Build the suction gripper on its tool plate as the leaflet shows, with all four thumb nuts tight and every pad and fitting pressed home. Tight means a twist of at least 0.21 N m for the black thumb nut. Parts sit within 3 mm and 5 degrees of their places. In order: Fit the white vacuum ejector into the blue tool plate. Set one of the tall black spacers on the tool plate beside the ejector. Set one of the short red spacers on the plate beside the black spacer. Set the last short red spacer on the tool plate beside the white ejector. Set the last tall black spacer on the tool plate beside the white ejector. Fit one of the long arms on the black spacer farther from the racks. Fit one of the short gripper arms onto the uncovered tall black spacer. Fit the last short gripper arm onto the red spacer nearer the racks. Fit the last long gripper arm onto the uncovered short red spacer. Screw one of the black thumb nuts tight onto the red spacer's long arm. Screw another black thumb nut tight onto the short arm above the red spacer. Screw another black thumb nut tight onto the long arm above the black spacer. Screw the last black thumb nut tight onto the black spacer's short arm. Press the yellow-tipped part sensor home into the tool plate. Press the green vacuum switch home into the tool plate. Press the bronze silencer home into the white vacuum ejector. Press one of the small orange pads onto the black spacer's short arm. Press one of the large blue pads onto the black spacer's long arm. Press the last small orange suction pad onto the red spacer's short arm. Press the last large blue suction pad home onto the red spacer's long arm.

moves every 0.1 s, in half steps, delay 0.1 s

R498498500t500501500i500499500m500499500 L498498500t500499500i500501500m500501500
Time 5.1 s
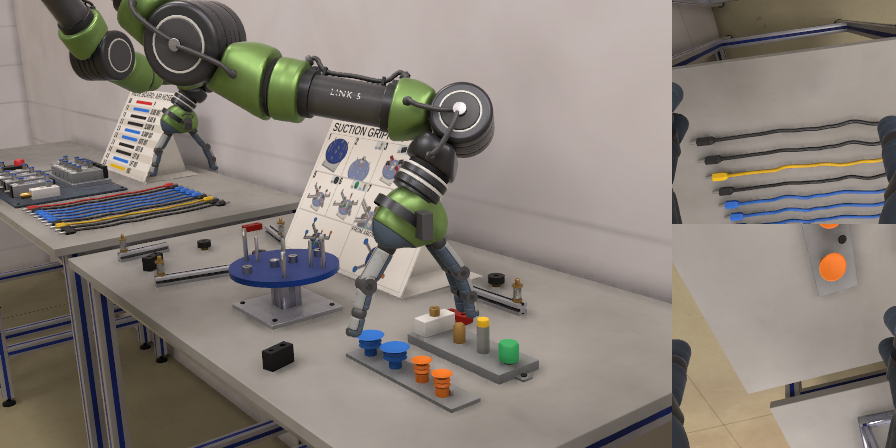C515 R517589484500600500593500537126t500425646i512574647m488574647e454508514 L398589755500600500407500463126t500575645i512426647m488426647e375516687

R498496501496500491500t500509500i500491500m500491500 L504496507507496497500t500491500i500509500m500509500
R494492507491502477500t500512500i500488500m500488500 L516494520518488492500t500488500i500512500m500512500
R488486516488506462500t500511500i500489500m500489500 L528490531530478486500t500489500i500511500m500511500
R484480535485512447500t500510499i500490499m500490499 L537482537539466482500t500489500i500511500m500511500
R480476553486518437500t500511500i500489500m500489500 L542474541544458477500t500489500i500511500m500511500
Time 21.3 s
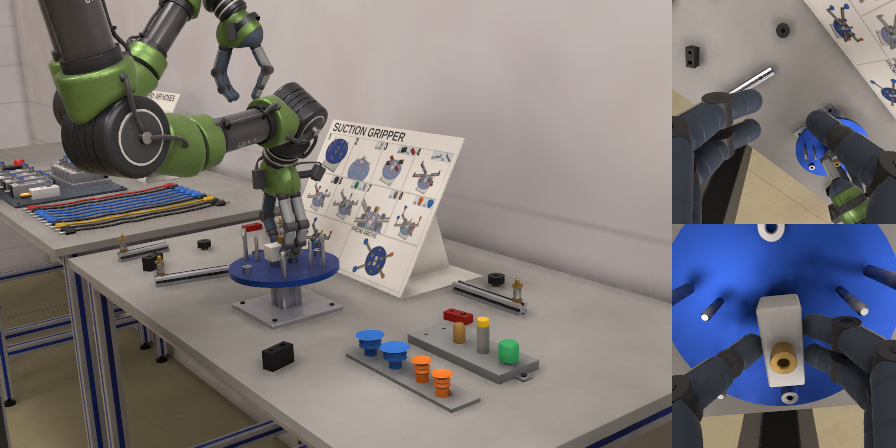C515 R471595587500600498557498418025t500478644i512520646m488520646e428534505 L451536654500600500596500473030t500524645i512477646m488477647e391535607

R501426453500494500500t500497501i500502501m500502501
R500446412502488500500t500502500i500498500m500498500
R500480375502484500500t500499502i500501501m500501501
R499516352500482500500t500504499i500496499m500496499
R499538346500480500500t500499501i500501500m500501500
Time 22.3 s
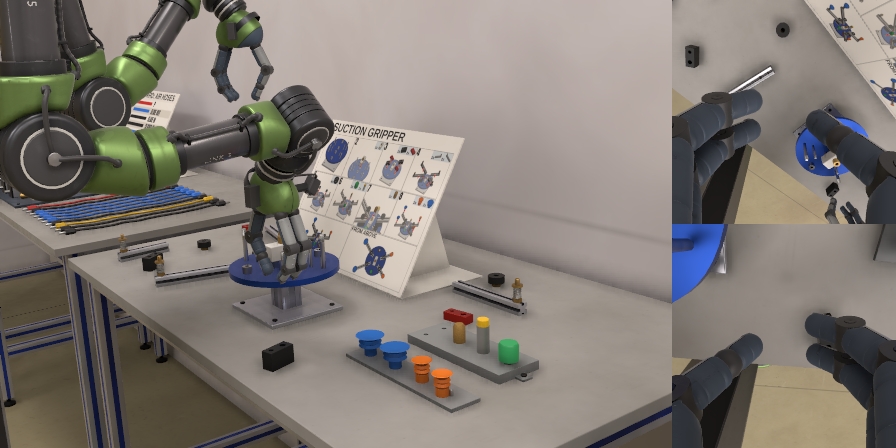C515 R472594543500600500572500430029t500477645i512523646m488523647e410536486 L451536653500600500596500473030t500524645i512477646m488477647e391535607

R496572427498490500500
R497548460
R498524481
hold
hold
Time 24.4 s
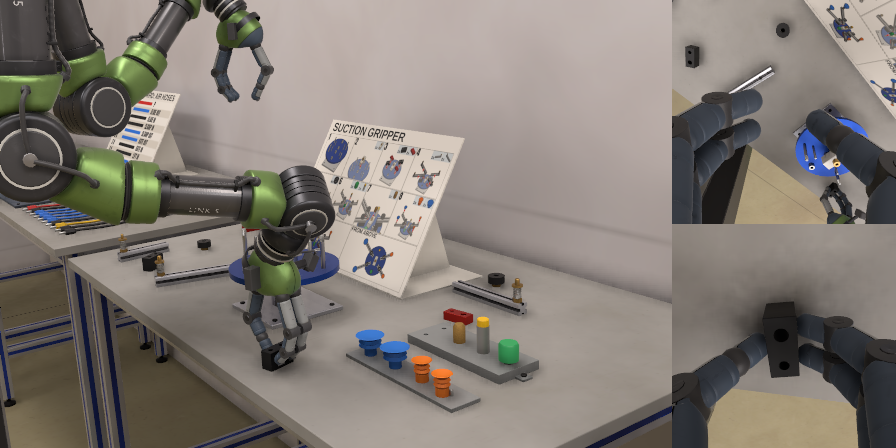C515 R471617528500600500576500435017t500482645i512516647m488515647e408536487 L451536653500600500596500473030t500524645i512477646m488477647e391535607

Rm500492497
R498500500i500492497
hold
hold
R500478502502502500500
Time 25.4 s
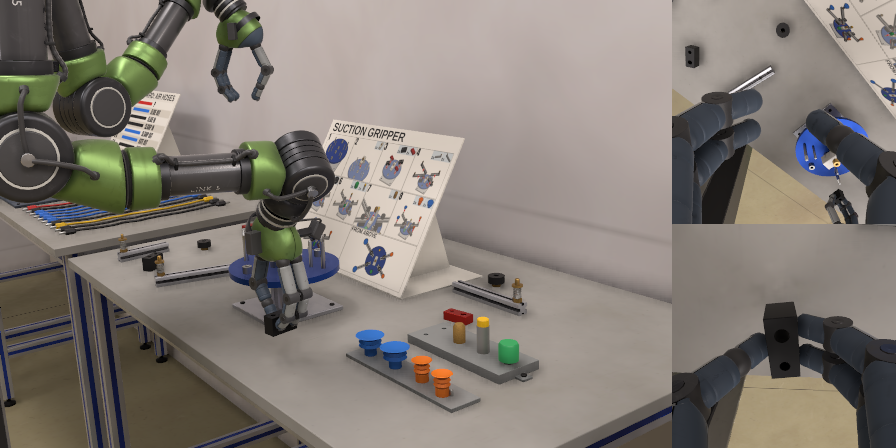C515 R473604535500600499565499424015t500483645i512515646m488515647e407536486 L451536653500600500596500473030t500524645i512477646m488477647e391535607

R526412609498578501500
R527422613500582500500
R527432615500584500500
R527440615500584498500
R526448617499584498500
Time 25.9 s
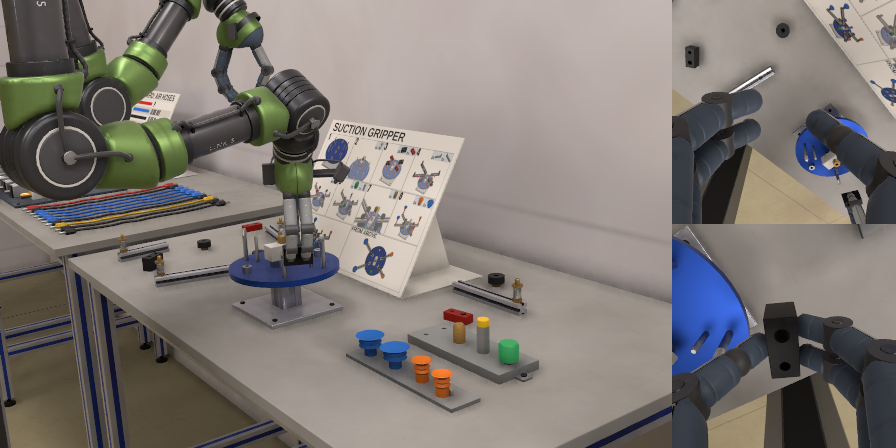C515 R479586559498600496511497401015t500483645i512515646m488515647e414536488 L451536653500600500596500473030t500524645i512477646m488477647e391535607

R525458613499580498500
R521474597500568498500
R516490573500552498500
R509498543500532498500
hold
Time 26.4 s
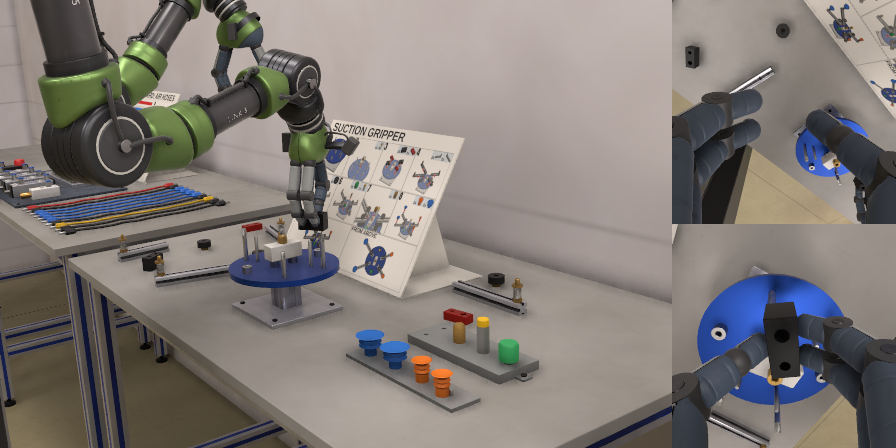C515 R484580580498600496461495408015t500483645i512515646m488515647e424536499 L451536654500600500596500473030t500524645i512477646m488477647e391535607

hold
hold
hold
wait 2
R499500498
R499500496
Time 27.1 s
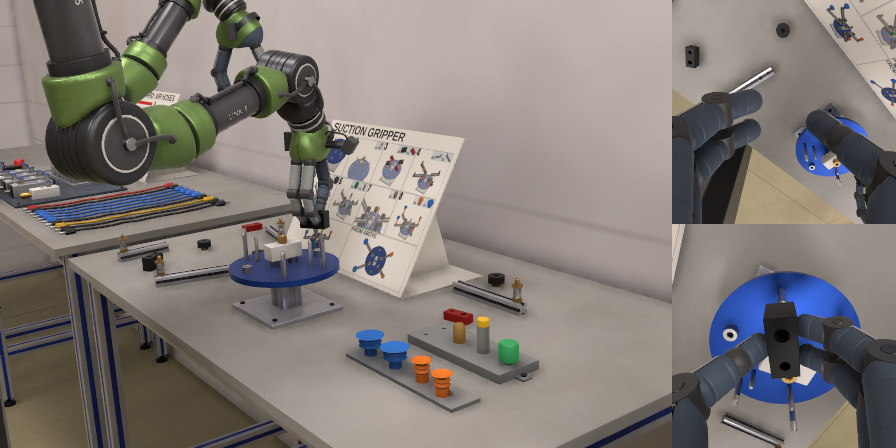C515 R485580581498600496458496409015t500483645i512515646m488515647e425535500 L451536654500600500596500473030t500524645i512477646m488477647e391535607

hold
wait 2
R499500498
R499504496502500499500
R499508494
R499510494503500497500
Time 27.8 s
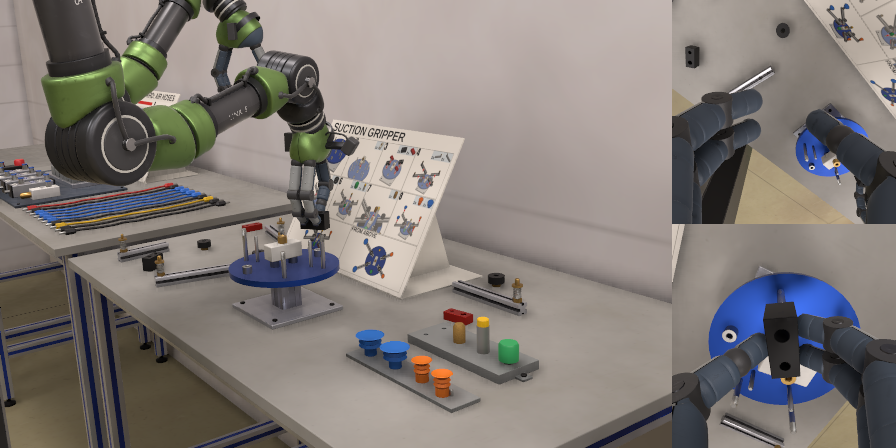C515 R485581581498600496458496409015t500483645i512515646m488515647e425535500 L451536654500600500596500473030t500524645i512477646m488477647e391535607

R499512496
R499514498
R499514498
R499512498
R499512498
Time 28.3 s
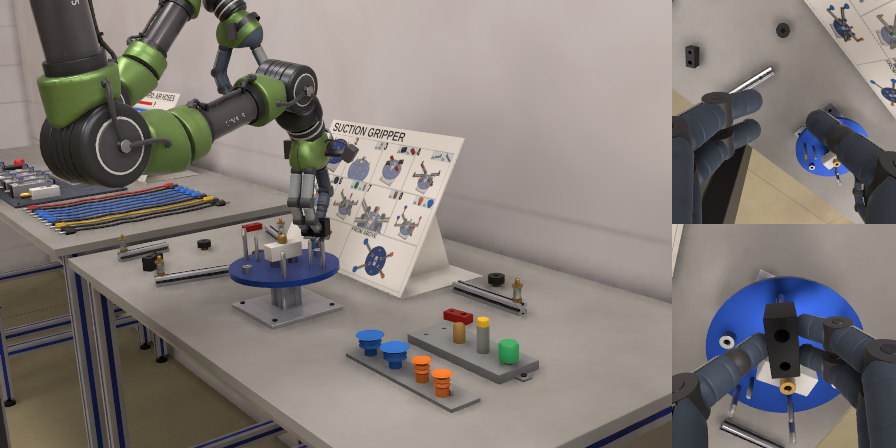C515 R485583580500600497458497409015t500483645i512515646m488515647e424536499 L451536653500600500596500473030t500524645i512477646m488477647e391535607

R499512498
R499514498
R499512498
R499508498
hold
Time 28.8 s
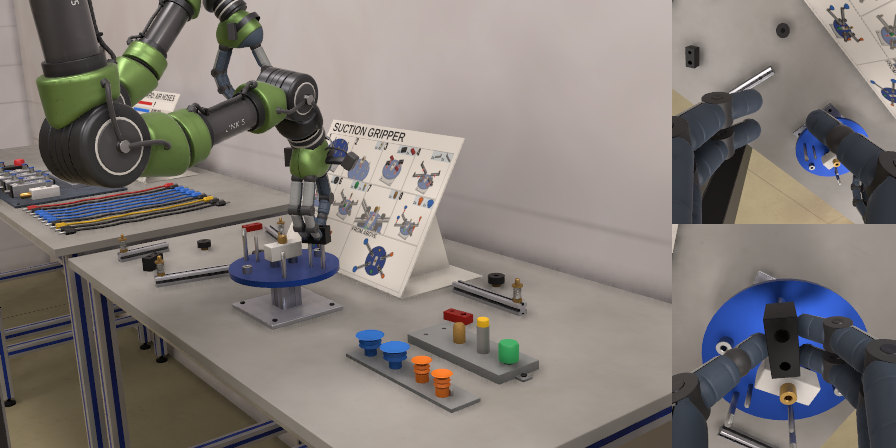C515 R485587580500600497458497409015t500483645i512515646m488515647e424536498 L451536653500600500596500473030t500524645i512477646m488477647e391535607

hold
hold
R499514498
R499528498
R499542498
R499544498
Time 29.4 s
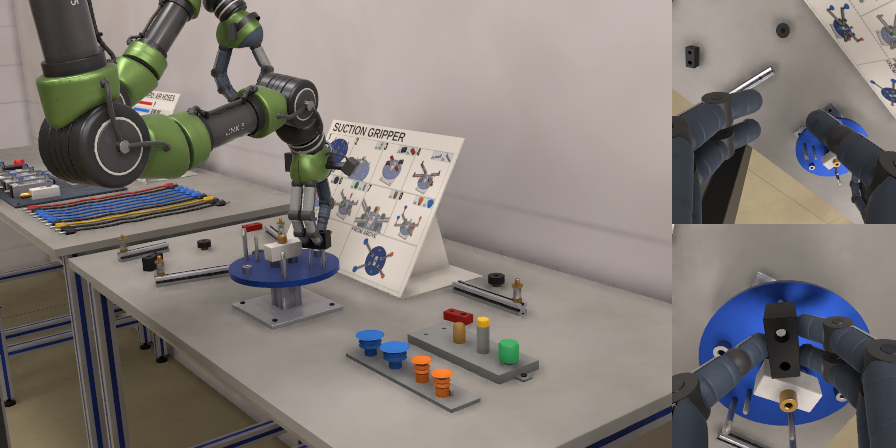C515 R485589580500600497458497409015t500483645i512515646m488515647e423536498 L451536653500600500596500473030t500524645i512477646m488477647e391535607

R498538500
R498528500t500507498i500494498m500494498
R499516498t500502499i500498499m500498499
R499506498t500499500i500501500m500501500
Rt500498500i500502500m500502500
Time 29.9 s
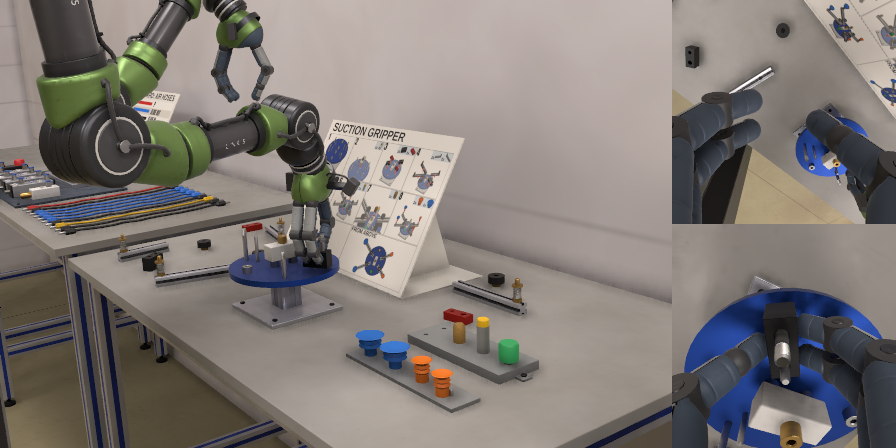C515 R485597580500600497458497409016t500482645i512516647m488515647e424536498 L451536654500600500596500473030t500524645i512477646m488477647e391535607

Rt500497500i500503500m500503500
Rt500496500i500504500m500504500
R499498498t500495500i500505500m500506500
Rt500497500
Ri500503500
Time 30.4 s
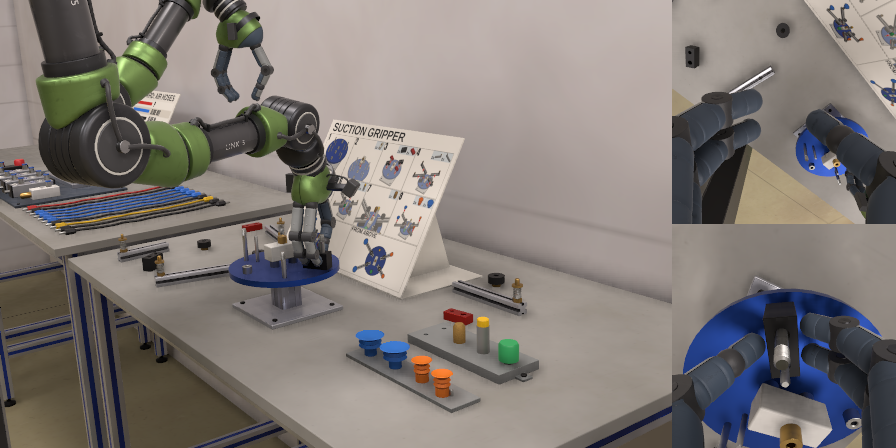C515 R485597580500600497458498409025t500478645i512520647m488520647e423536498 L451536653500600500596500473030t500524645i512477646m488477647e391535607

R499490498
R499472498
R512446494500504500500
R538416488500508500500
R573420478500514500500
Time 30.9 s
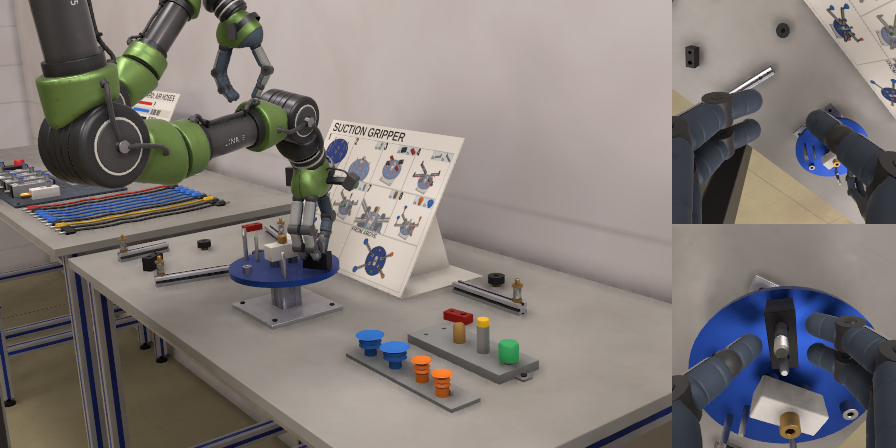C515 R485593580500600497457498410030t500476645i512523647m488523647e423536498 L451536653500600500596500473030t500524645i512477646m488477647e391535607

R609452466500520500500
R631498458500524500500
R641530457502526499500
R639552456502526499500
R633566457502526499500
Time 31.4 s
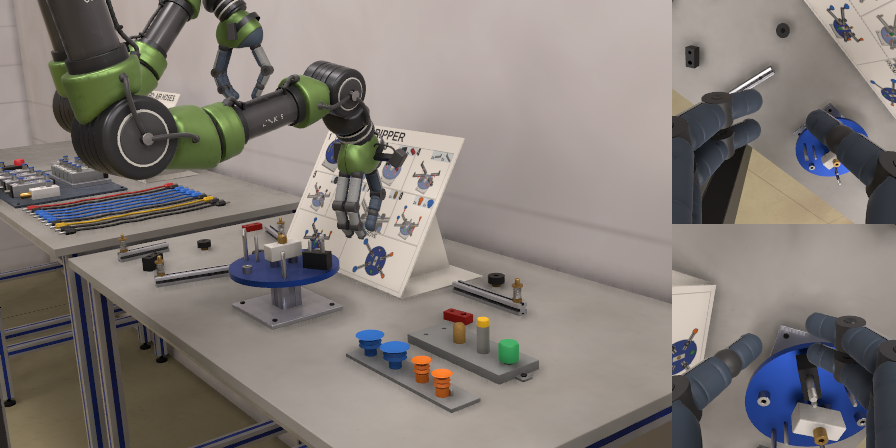C515 R504585575499600498447498416030t500476645i512523647m488523647e433534504 L451536654500600500596500473030t500524645i512477646m488477647e391535607

R626578459500526498500
R620590462501524496500
R602590466501520496500
R574582474501514496500
R545560484500508498500
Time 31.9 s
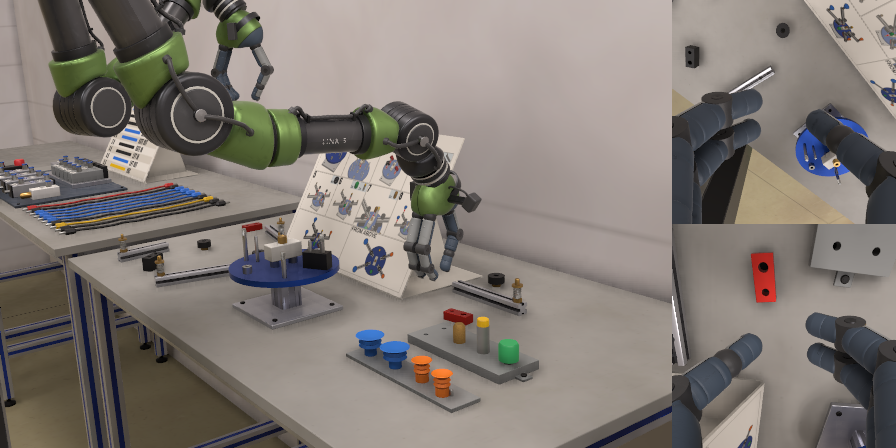C515 R535603566499600499431499428030t500476645i512523647m488523647e451528510 L451536653500600500596500473030t500524645i512477646m488477647e391535607

R518534492500504498500
hold
hold
hold
hold
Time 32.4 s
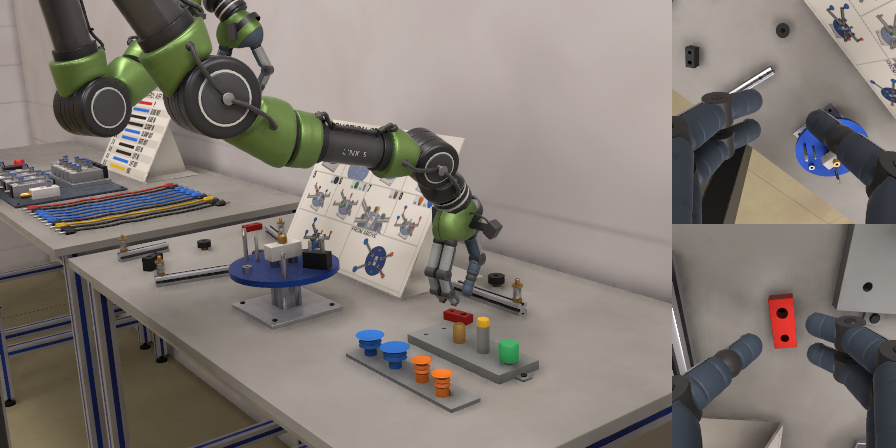C515 R541611564499600499428499431030t500476645i512523647m488523647e457524512 L451536653500600500596500473030t500524645i512477646m488477647e391535607

hold
hold
hold
R500498500
hold
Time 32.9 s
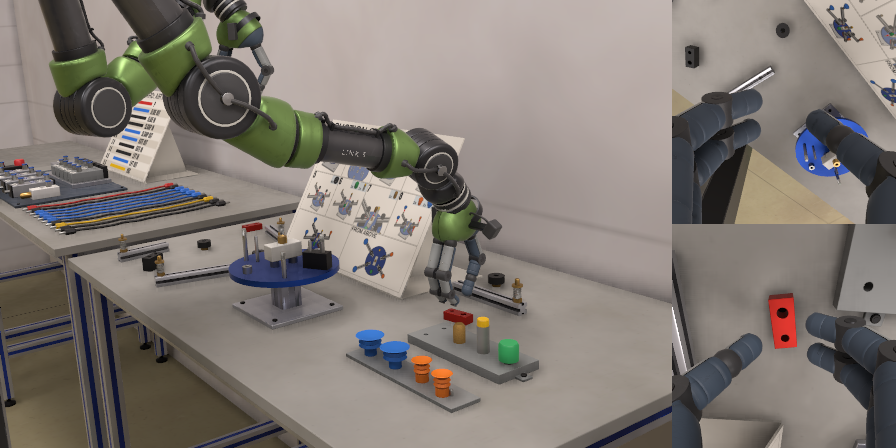C515 R541611564500600499428499431030t500476645i512523647m488523647e457524512 L451536653500600500596500473030t500524645i512477646m488477647e391535607

hold
hold
R497518497
R497538497502500499500
R496546499
R498538500t500503501i500495500m500495500
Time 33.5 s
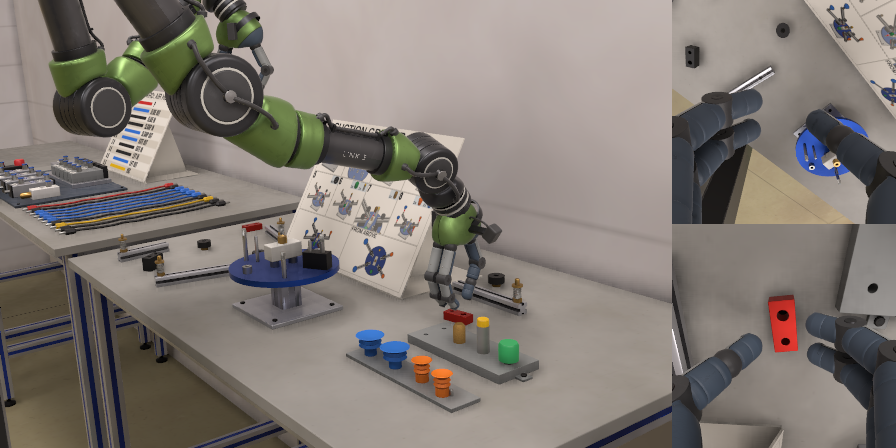C515 R541613564500600500428500431030t500476645i512523647m488523647e458523513 L451536653500600500596500473030t500524645i512477646m488477647e391535607

R499524498t500504501
R499512498t500504500i500495500m500495500
Rt500506500i500495500m500494500
Rt500506500i500495500m500495500
Rt500505500i500495500m500494500
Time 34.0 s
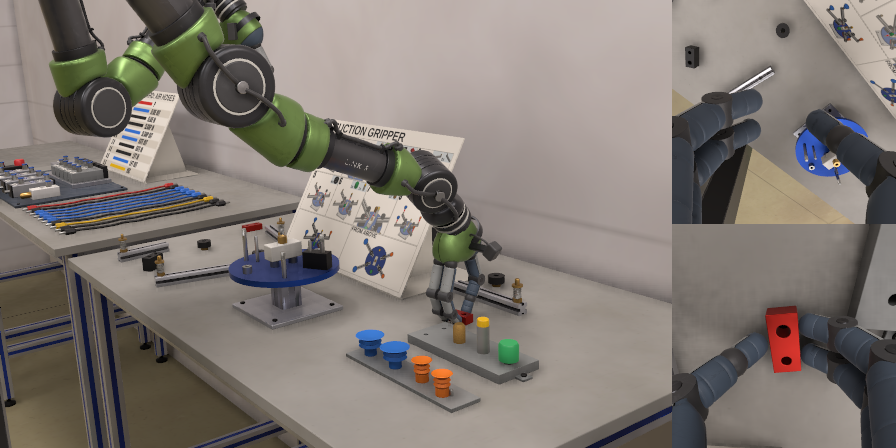C515 R541619564500600500428500431020t500481646i512518647m488518647e462521515 L451536653500600500596500473030t500524645i512477646m488477647e391535607

Rt500502499i500498499m500498499
Rt500506497i500495498m500495498
Rt500510495i500492496m500492496
Rt500512495i500492497m500491497
Ri500492497m500491497
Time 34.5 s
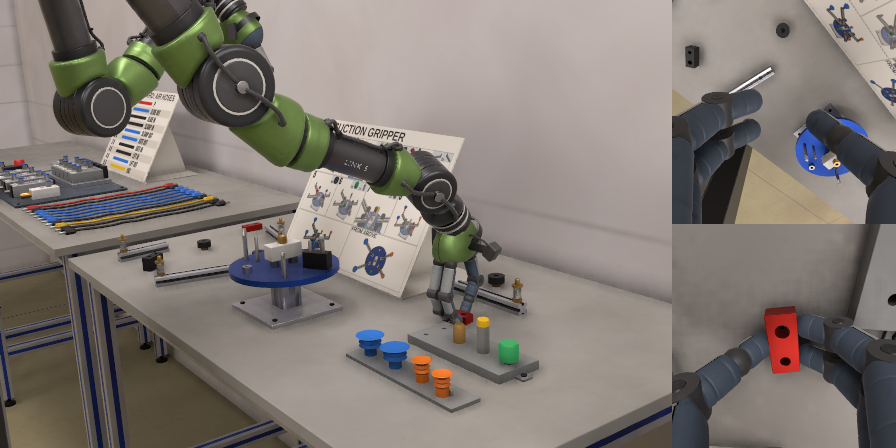C515 R541619564500600500428500431016t500483645i512516646m488516647e462521515 L451536653500600500596500473030t500524645i512477646m488477647e391535607

R497496497
hold
hold
hold
hold
R494478499502492499500
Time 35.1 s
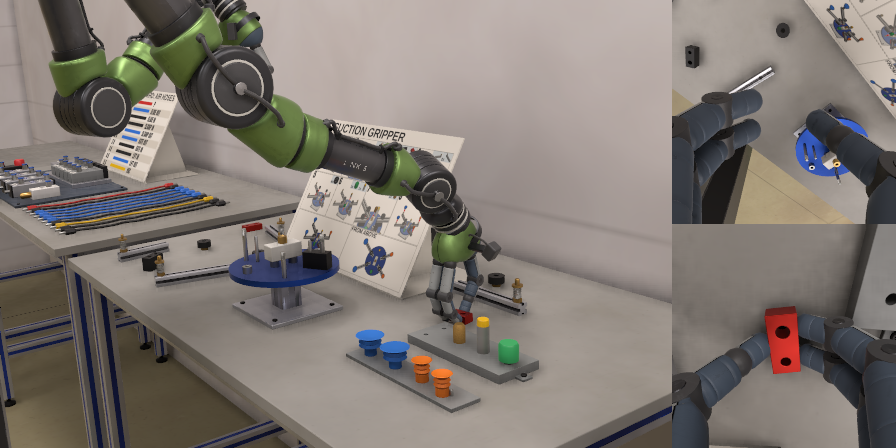C515 R541619564500600500428500431015t500484645i512516646m488516647e461522515 L451536653500600500596500473030t500524645i512477646m488477647e391535607

R490458500503482495500
R480440499505460487500
R469436499509440478500
R461440499508424473500
R459448499507420471500
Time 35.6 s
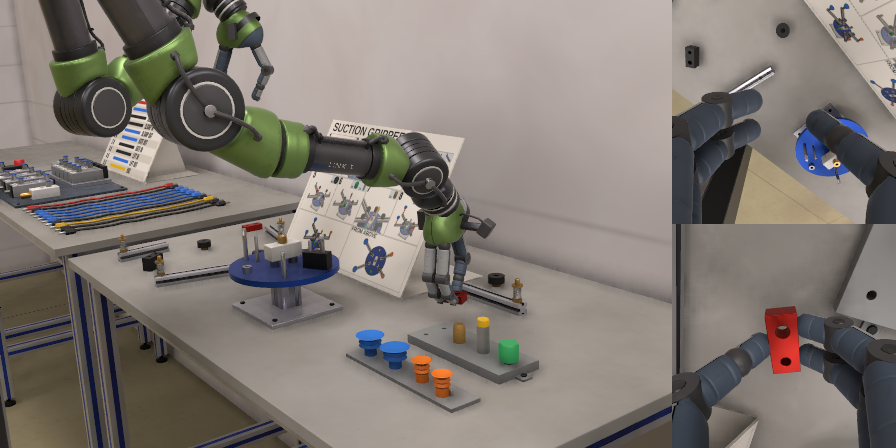C515 R537610564508600505448508415015t500484645i512516646m488516647e452527509 L451536653500600500596500473030t500524645i512477646m488477647e391535607

R461456501503418470500
R463464502501418469500
R462468504499418469500
R461470501495418468500
R461470501493418468500
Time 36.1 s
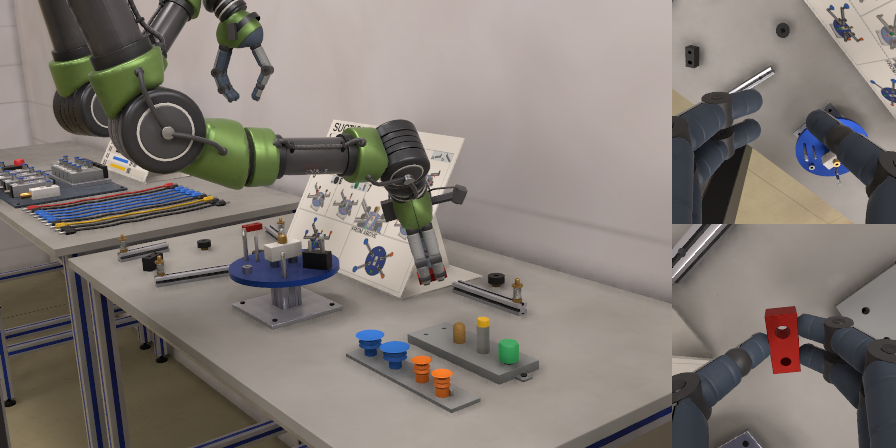C515 R529601565525596516509514401015t500484645i512516646m488516647e441532502 L451536653500600500596500473030t500524645i512477646m488477647e391535607

R461472501489420469500
R461474501487420468500
R461478501485420468500
R463478502482422469500
R461478501479422468500
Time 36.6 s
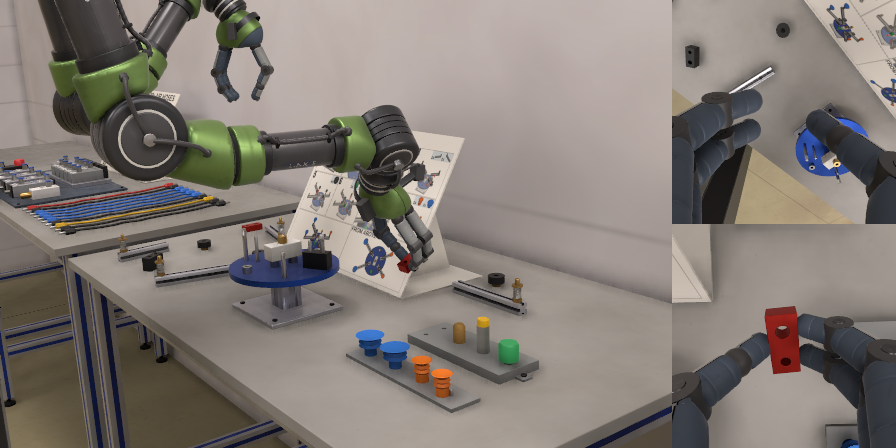C515 R521595566536590526565496424015t500484645i512516646m488516647e436534500 L451536653500600500596500473030t500524645i512477646m488477647e391535607

R461478501477422468500
R461480501477424468500
R460480503474424469500
R460480503472424469500
R461482501470424468500
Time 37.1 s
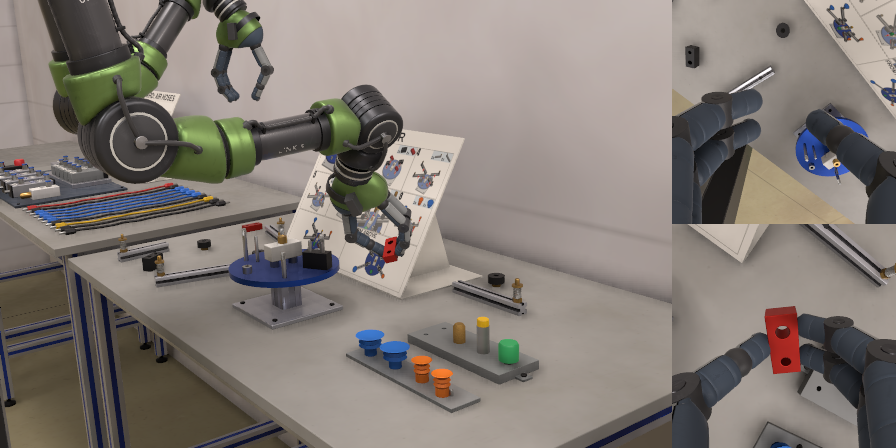C515 R513591566540586533591467474015t500484645i512516646m488516647e433534499 L451536653500600500596500473030t500524645i512477646m488477647e391535607

R461484501470424470500
R461484501470426470500
R462482504467426472500t500510497i500491497m500490496
R461482501467424472500
R460484503467424474500
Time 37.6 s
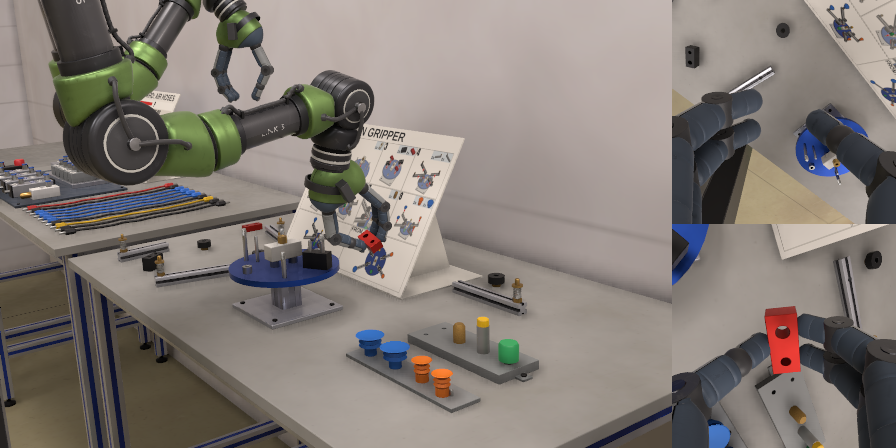C515 R506588567540584536581449529015t500484645i512516646m488516647e429535500 L451536653500600500596500473030t500524645i512477646m488477647e391535607

R461486501467424474500
R462486504467424476500
R462486504467424476500
R463486502466424478500
R461488501466424480500
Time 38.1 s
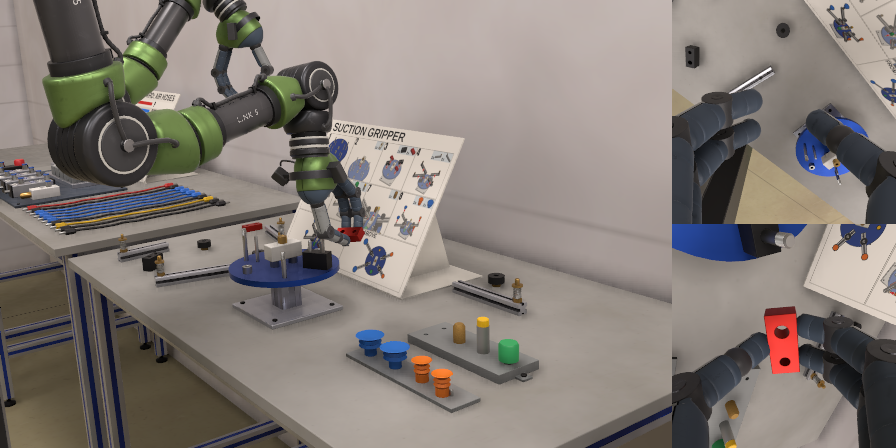C515 R497584568535586537534452581015t500483645i512515646m488515646e426535499 L451536653500600500596500473030t500524645i512477646m488477647e391535607

R463488502465422482500
R462488504467422482500
R462490504467422484500
R463492502468420486500
R463492502468420488500
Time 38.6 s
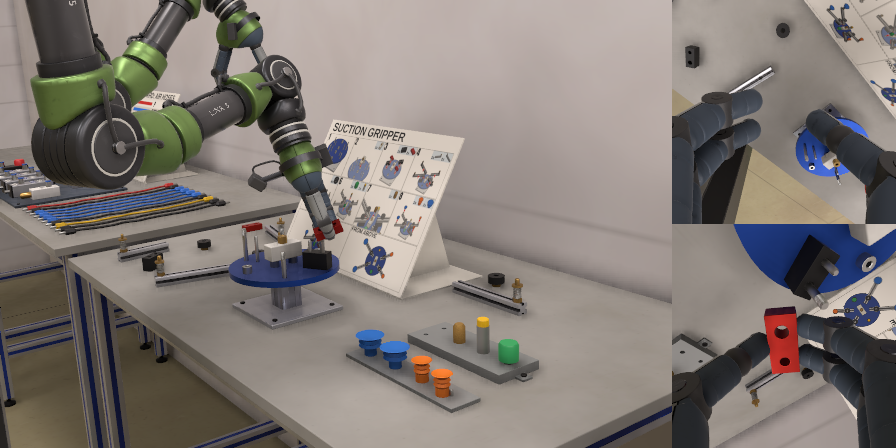C515 R489582569526591532476474594015t500483645i512515646m488515646e422536497 L451536653500600500596500473030t500524645i512477646m488477647e391535607

R463492502467420490500
R462494504469420493500
R464494504470420495500
R465496502471418500500
R465498502471418501500
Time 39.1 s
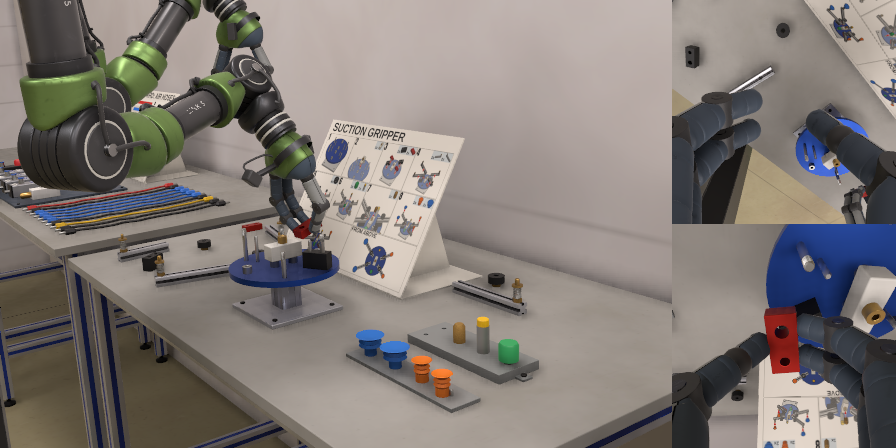C515 R481581570515596522425496566015t500483645i512515646m488515646e419536494 L451536653500600500596500473030t500524645i512477646m488477647e391535607

R465500502472418504500
R466504504474418506500
R467510503475420511500
R472518504479432510500
R477522501486446509500
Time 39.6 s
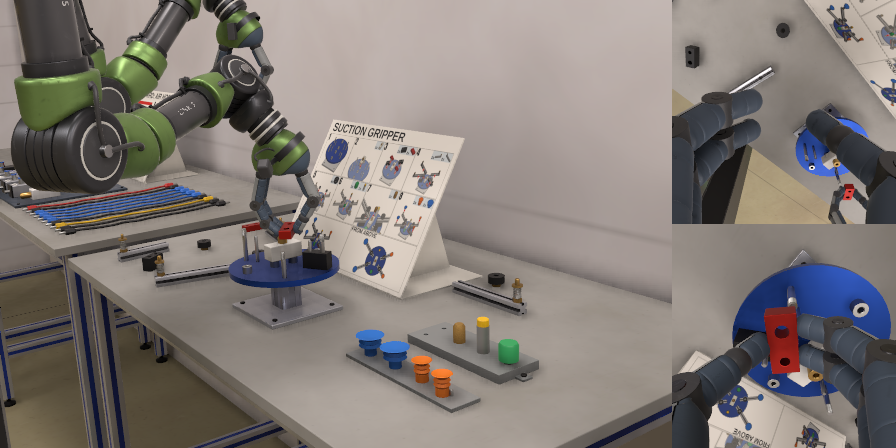C515 R474582571501600506401500511015t500483645i512515646m488515646e418536492 L451536653500600500596500473030t500524645i512477646m488477647e391535607

R485518501492468506500
hold
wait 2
R499498498500500500500
hold
hold
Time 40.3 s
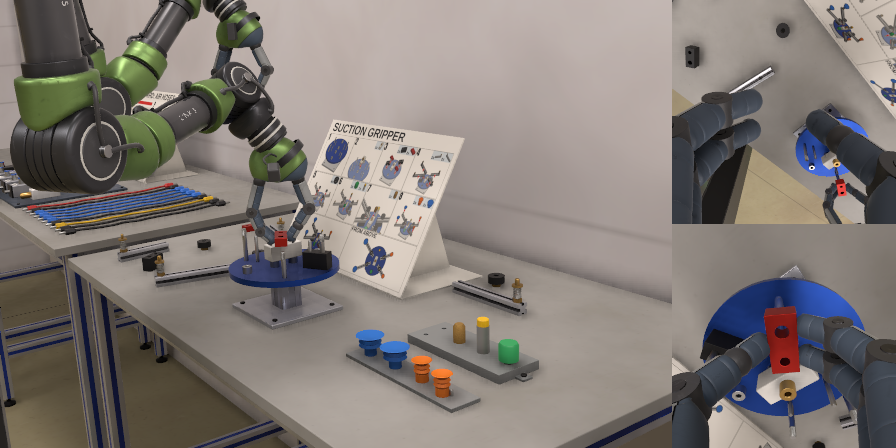C515 R471585571497600501400497492015t500483645i512515646m488515646e418536492 L451536653500600500596500473030t500524645i512477646m488477647e391535607

R499502498
R500506500499500498500
R500510500497498495500
R500512500497498493500
R499512498
R499514498
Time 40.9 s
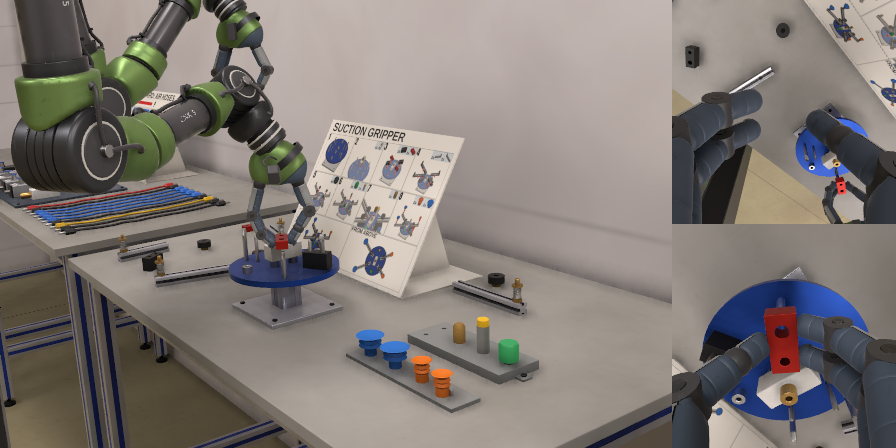C515 R472587571499600499400499492015t500483645i512515646m488515646e418536492 L451536653500600500596500473030t500524645i512477646m488477647e391535607

R499514498
R499514498
R499512498
R499512498
R500514498
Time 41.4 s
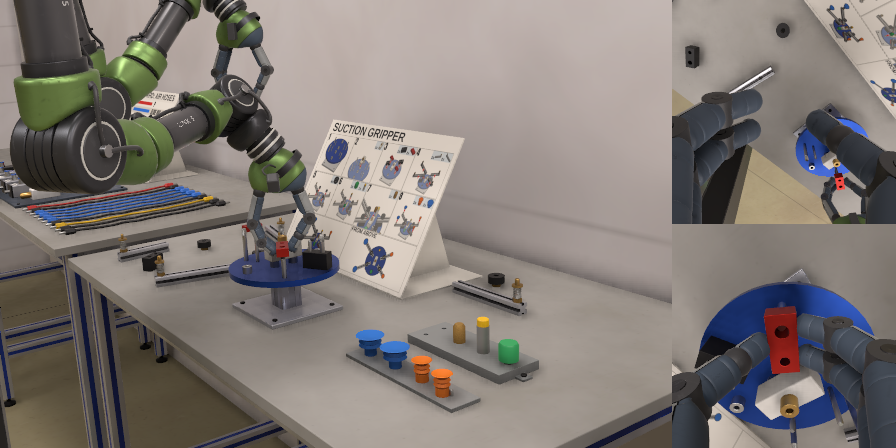C515 R472590571500600499400500492015t500483645i512515646m488515646e418536492 L451536653500600500596500473030t500524645i512477646m488477647e391535607

R499514498
R499512498m500492497
hold
hold
hold
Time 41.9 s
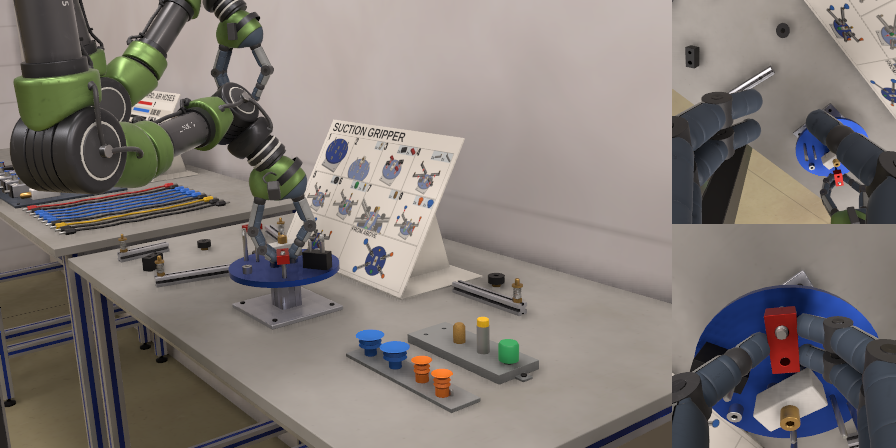C515 R472593571500600499400500491015t500483645i512515646m488515646e418536492 L451536654500600500596500473030t500524645i512477646m488477647e391535607

R499514498
R500530498
R500536498
R499530498500500500500t500508497i500494498m500493498
R499518498t500503499i500498499m500498499
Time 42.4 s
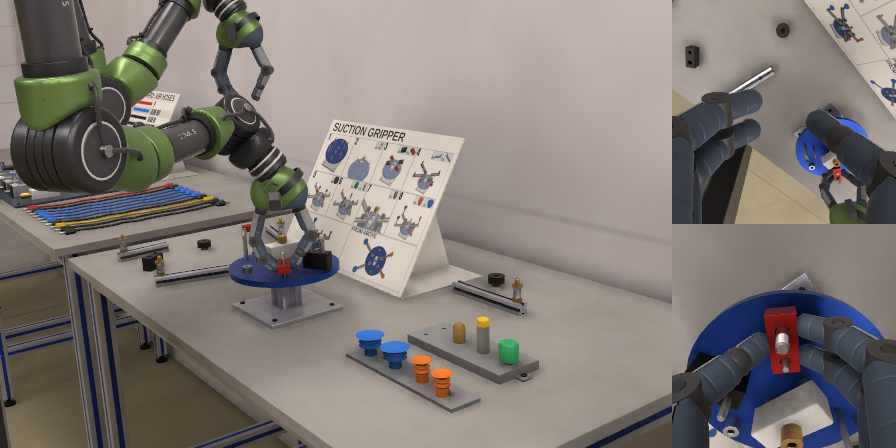C515 R472598571500600499400499492015t500483645i512515646m488515646e418536492 L451536653500600500596500473030t500524645i512477646m488477647e391535607

R498506500t500499500i500501500m500501500
Rt500498500i500502500m500502500
Rt500496500i500503500m500503500
Rt500496500i500504500m500504500
Rt500495500i500505500m500505500
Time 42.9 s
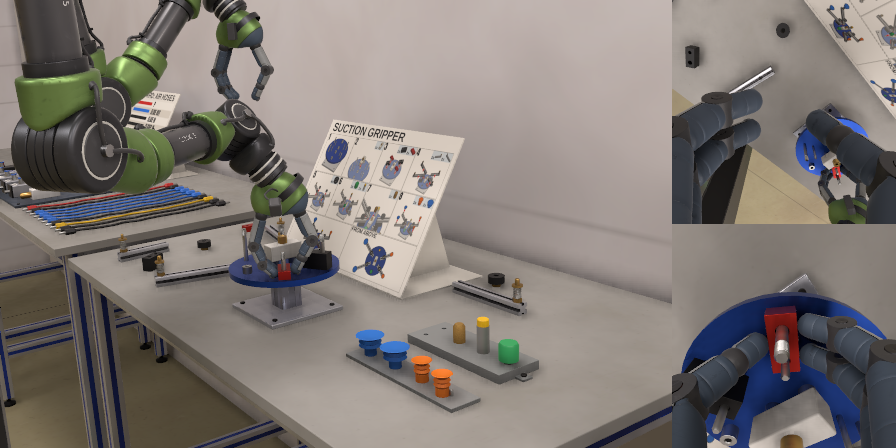C515 R472599571500600499400499492021t500480645i512518647m488518647e418536492 L451536653500600500596500473030t500524645i512477646m488477647e391535607

hold
hold
R499480496 L499520512500510500500
R502456492500502500500 L500546527500520500500
R511424472500510500500 L498578543500532500500
